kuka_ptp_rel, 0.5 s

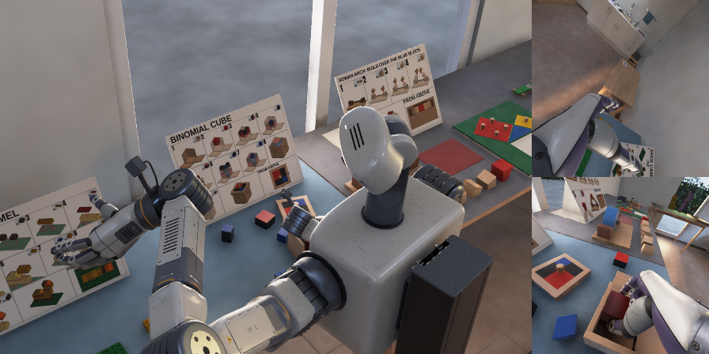R joints 3 4 -11 101 -39 -103 116, 461 -307 782, 33 -12 -94, -30 -95 1, 29, tips 15 14 125, 16 72 126, 7 45 63, -10 43 56, -22 41 51. L joints 27 120 9 137 -105 94 3, 402 439 1355, 93 16 -34, 28 -89 35, 96, tips 15 12 123, 21 -106 124, 4 -106 125, -13 -107 122, -28 -104 102. Torso joints 745. Base. Camera -484 860 2225, 54 -55 -63, -71 -71 1

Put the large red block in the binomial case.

R: PTP_REL {A1 -2.57, A2 -0.41, A3 -0.91, A4 6.16, A5 -1.59, A6 -3.38, A7 -1.81}
R: GRIP(33.6)
R: SET_thumb({thumb_x -0.2, thumb_y -0.8, thumb_z 0.1})
R: SET_index({index_x -0.8, index_y 7.8, index_z 0.1})
R: SET_middle({middle_x 0.0, middle_y -1.6, middle_z 9.7})
R: SET_ring({ring_x 0.2, ring_y -3.0, ring_z 7.9})
R: SET_little({little_x 0.5, little_y -2.1, little_z 5.2})
L: PTP_REL {A1 0.07, A2 -0.02, A3 -0.03, A4 0.02, A5 0.01, A6 0.02, A7 -0.02}
